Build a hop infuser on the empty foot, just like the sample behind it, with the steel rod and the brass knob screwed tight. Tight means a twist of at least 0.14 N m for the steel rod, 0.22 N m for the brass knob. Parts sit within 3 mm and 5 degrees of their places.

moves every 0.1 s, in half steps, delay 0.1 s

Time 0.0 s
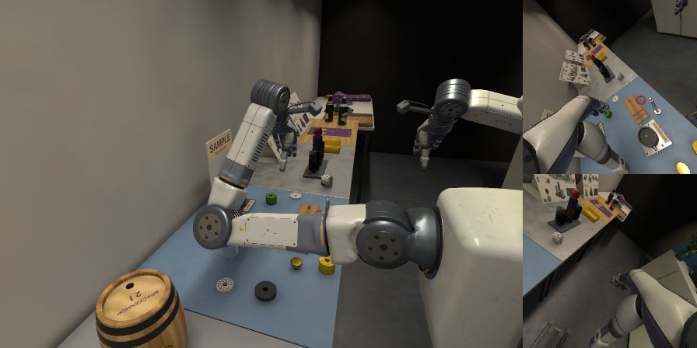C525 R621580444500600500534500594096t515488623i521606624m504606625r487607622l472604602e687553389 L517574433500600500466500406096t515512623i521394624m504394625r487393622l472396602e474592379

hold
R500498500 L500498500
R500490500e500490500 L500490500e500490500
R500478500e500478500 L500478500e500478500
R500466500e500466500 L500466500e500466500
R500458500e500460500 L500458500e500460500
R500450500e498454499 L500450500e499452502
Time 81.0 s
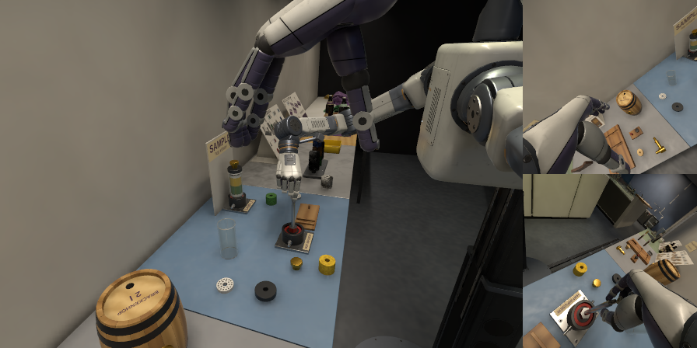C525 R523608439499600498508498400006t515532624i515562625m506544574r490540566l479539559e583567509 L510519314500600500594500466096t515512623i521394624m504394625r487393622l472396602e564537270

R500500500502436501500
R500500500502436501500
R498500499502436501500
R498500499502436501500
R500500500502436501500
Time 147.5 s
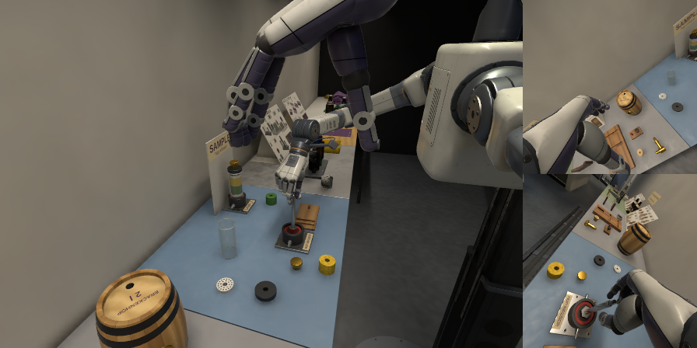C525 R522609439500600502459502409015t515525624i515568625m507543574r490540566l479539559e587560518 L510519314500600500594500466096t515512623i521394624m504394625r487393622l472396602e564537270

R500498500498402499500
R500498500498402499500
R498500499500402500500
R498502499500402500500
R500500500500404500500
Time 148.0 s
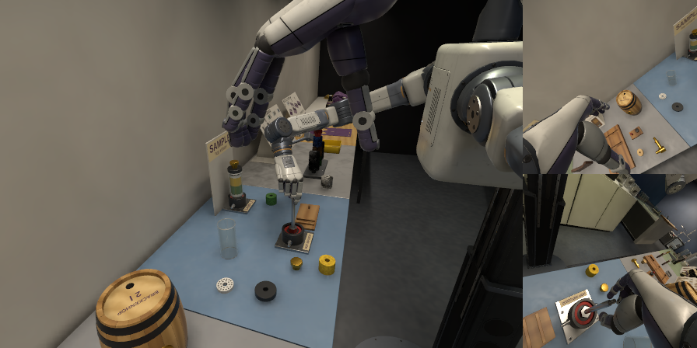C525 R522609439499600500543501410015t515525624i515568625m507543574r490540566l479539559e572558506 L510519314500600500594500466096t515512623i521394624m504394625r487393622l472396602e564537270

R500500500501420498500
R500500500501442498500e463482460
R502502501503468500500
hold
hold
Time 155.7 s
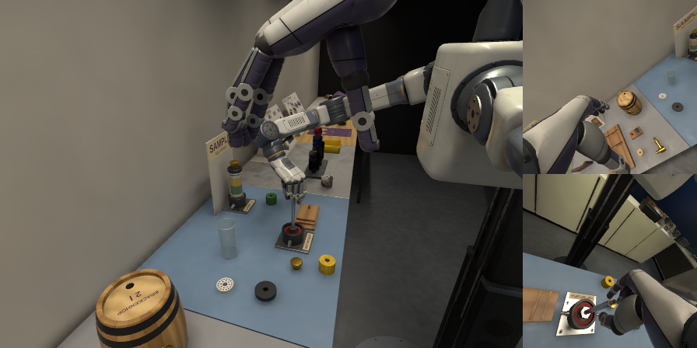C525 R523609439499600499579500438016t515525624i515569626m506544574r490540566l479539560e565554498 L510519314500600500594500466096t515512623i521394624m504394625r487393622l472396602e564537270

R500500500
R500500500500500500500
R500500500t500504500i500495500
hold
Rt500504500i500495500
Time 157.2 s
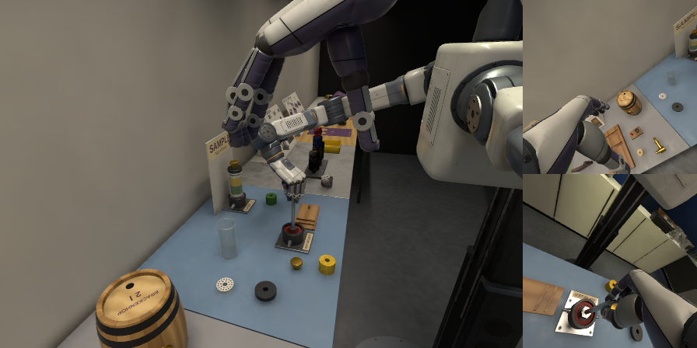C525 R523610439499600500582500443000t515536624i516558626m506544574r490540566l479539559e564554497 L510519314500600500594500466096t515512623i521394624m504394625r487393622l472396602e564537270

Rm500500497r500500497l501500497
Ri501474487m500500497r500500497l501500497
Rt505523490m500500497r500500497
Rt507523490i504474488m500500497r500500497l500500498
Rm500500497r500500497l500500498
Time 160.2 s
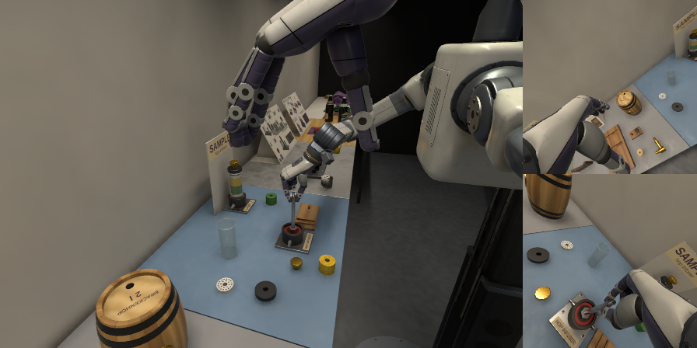C525 R522610439501600500401501514000t516536624i517556626m507545563r490543556l478542551e588575507 L510519314500600500594500466096t515512623i521394624m504394625r487393622l472396602e564537270

hold
R500500497500502500500
hold
hold
Rt503514495i502486494
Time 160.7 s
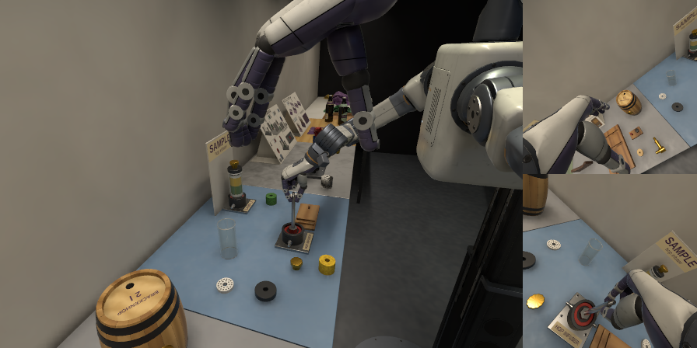C525 R522610439500600500402500522000t516535624i516556626m507545563r490543556l478542551e587576505 L510519314500600500594500466096t515512623i521394624m504394625r487393622l472396602e564537270

Rt500501500i500499500
Rt500498500i500502500
Rt501496500i500504500
Rt501492499i499510499m500500502r500499502l500499501
R500502500t500489500i499512499m500498504r500499504l501498503
Rt499494500i499508499m500499507l501497504
Ri499503500m500500505r500499506l501499505
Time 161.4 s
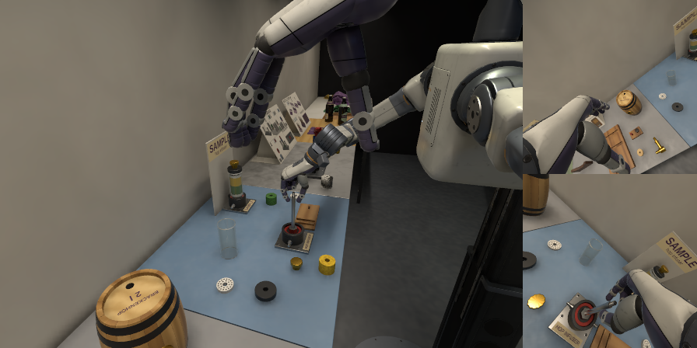C525 R522610439500600500402500522016t516525624i515568625m507544566r490542559l479540553e587576505 L510519314500600500594500466096t515512623i521394624m504394625r487393622l472396602e564537270

R500500500501492498500t500501500m500500506
R500500500501474498500m500499504r500500503l500500502
R500500500500448500500i500499500r500500502l500500502
R502500501498424499500m499500502r500500502e524454558
R500500503498410499500l500500502
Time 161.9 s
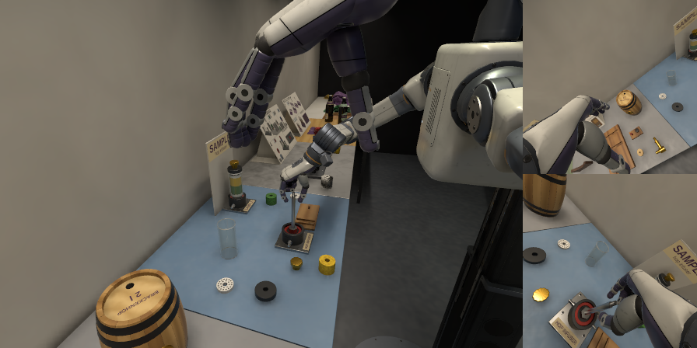C525 R522610438501600501400501497016t515525624i515569625m507543573r490541564l479539558e589571512 L510519314500600500594500466096t515512623i521394624m504394625r487393622l472396602e564537270

R500498503497404500500r500499501
R500498500497404500500
R500498500499404502500r500500501
R500500500499406502500e474444515
R499500502497408500500
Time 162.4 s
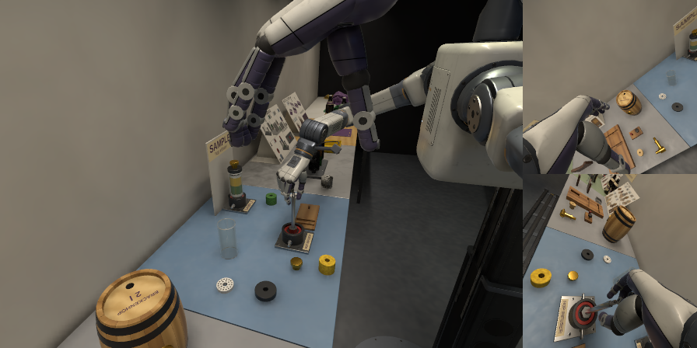C525 R523610439500600502435501424016t515525624i515569625m506543574r490540566l479539560e589556521 L510519314500600500594500466096t515512623i521394624m504394625r487393622l472396602e564537270

R497500500498410499500
R497500500498408499500
R498498499498404499500
R500498500498402499500
R500498500500402500500e436490443
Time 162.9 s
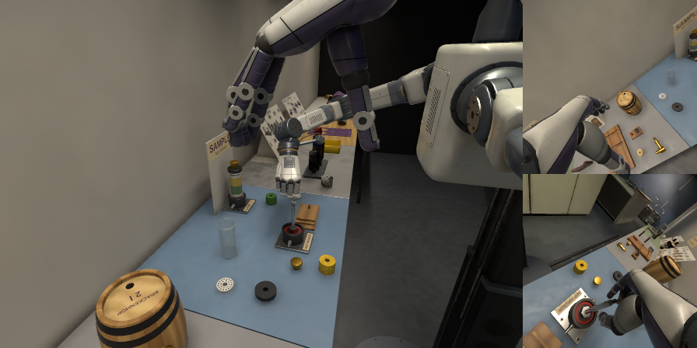C525 R523610439500600501512501401016t515525624i515569625m506543574r490540566l479539560e577554513 L510519314500600500594500466096t515512623i521394624m504394625r487393622l472396602e564537270

R498500499500404500500
R500500500500406500500
R500502500501422498500e449480446
R500500500503444500500
R499500502503472500500
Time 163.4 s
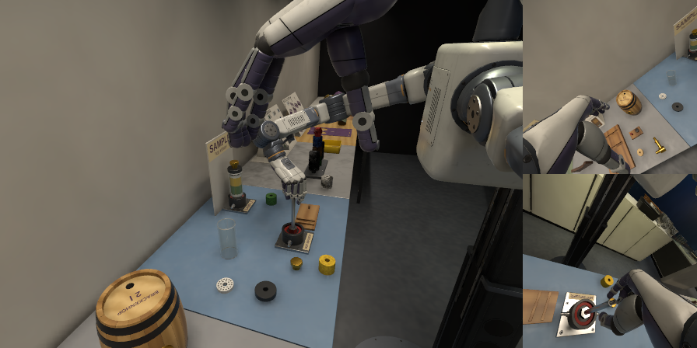C525 R522610439500600499578500437016t515525624i515569625m506543574r490540566l479539560e563550499 L510519314500600500594500466096t515512623i521394624m504394625r487393622l472396602e564537270

R500500500502490501500
R500500503
Rt500504500i500495500
hold
Ri500495500
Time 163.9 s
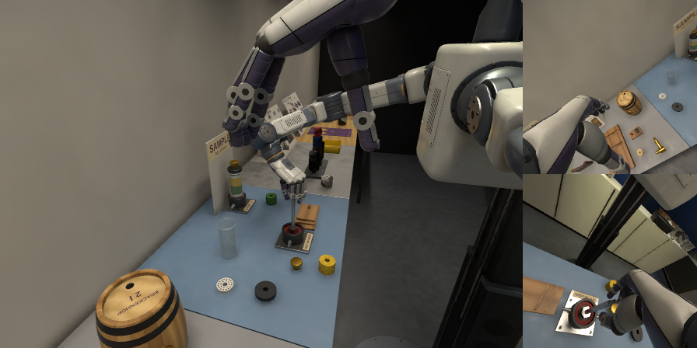C525 R522610439499600500583501444013t515527624i515567625m506543574r490540566l479539560e563550498 L510519314500600500594500466096t515512623i521394624m504394625r487393622l472396602e564537270

Rt500503500i501495500
Rt500503500i501495500
Ri500495500
Rt500503500i500495500
Rt500503501i499500500
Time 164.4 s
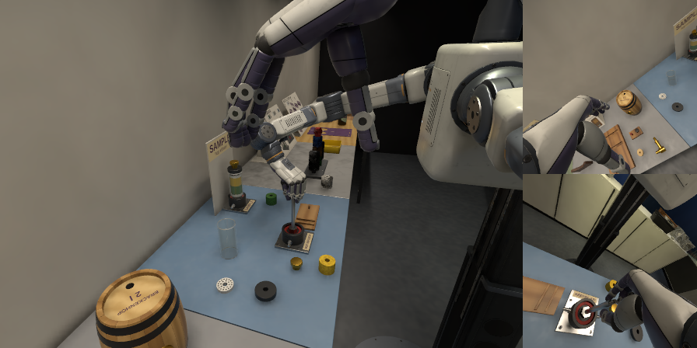C525 R522610439499600500582501443006t515531624i516560626m506543574r490540566l479539560e563550498 L510519314500600500594500466096t515512623i521394624m504394625r487393622l472396602e564537270

Rt500503500
Rt500504500
Rt499505500
hold
Rt500501499i501497499
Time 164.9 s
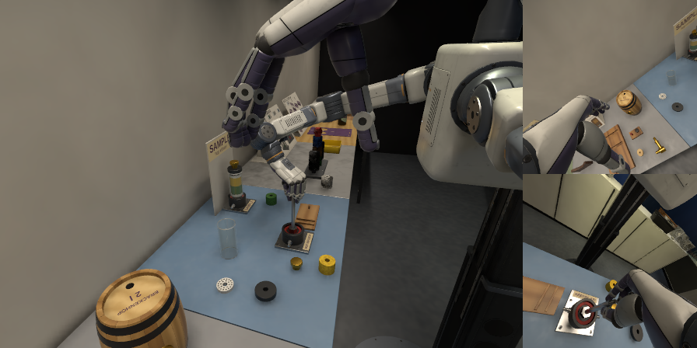C525 R522610439499600500582501443001t515536624i516560626m506544574r490540566l479539560e563550498 L510519314500600500594500466096t515512623i521394624m504394625r487393622l472396602e564537270

Rt501510496i502487496m500500498r500500498l500500499
Rt502519492i504478492m501500497r500500497l500500497
Rt503524490i505474489l501500497
Ri504476489m500500497r500500497
Rt502520492i503480491m500500497r500500497l501501498
R499500502500510500500t501513495i502487495m500500497l500500498
R499500502500524500500m500500497r500500497l500500498
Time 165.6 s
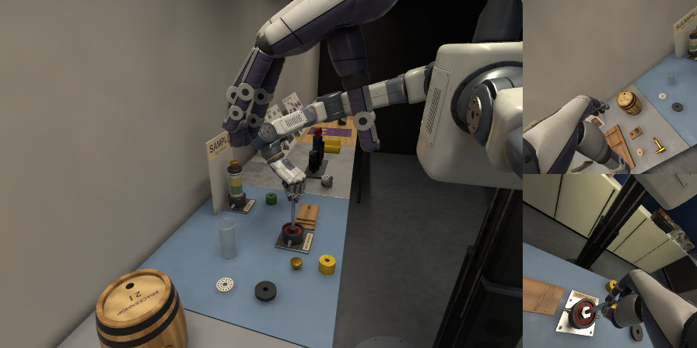C525 R522610439499600500581501441000t515537624i516558625m507544569r490540561l479540555e563550499 L510519314500600500594500466096t515512623i521394624m504394625r487393622l472396602e564537270

R500500500500544500500m500500497l500500498e524502531
R500500500500562500500t502514495i503484494m500500497r500500497l500501498
R500500500500574500500t503516494i503483494m500500497l500501498
R500500500499578502500t504518494i503482493m500500497r500501498l500501498e551506554
R500500500499578502500t505520492i503479491
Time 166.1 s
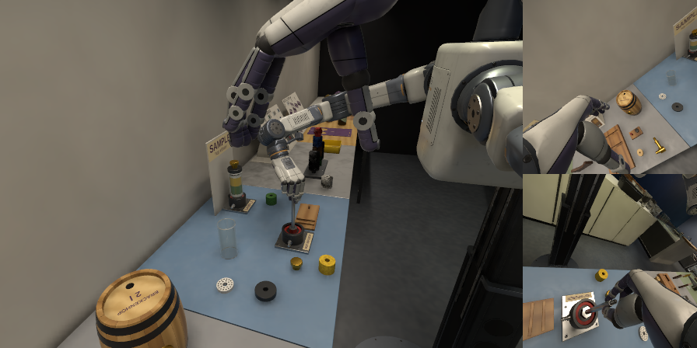C525 R523610439499600501539501408000t513537624i516558625m507544565r490541558l479541552e572551509 L511519314500600500594500466096t515512623i521394624m504394625r487393622l472396602e564537270

R498500499500576500500t506521492m500501498r499501499l500501499
R496500499500576500500t508524490i504478490r499501499
R494500500499578502500i504477490e540490539
R494500500499566502500t510525490r500501499
R496498502499546502500t511525489r500501499
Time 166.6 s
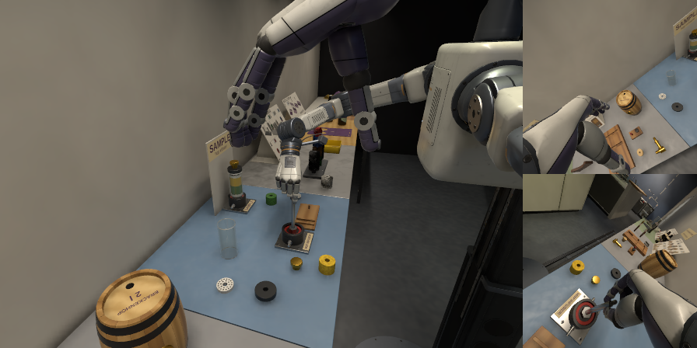C525 R523610439500600501475501403000t510538623i519556625m507545563r490542556l478542551e583550520 L511519314500600500594500466096t515512623i521394624m504394625r487393622l472396602e564538270

R496500502500532500500
R496500502500526500500
R496500502502526501500t514524490
R496500502502526501500
R496500502503538500500t516525489
